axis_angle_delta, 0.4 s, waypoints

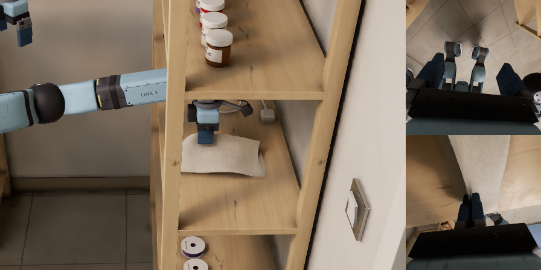R 725 -529 968, -6 -6 -100, -70 -71 8, 2. L 546 -5 1131, 0 0 -100, 0 -100 0, 94. Camera -374 -1369 2002, 64 49 -60, 64 -76 6

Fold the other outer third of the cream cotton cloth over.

right position: 0.6 0.7 -0.4; rotation: -0.72 0.69 0.02 17.2; gripper: 0.0
left position: 0.0 0.0 0.0
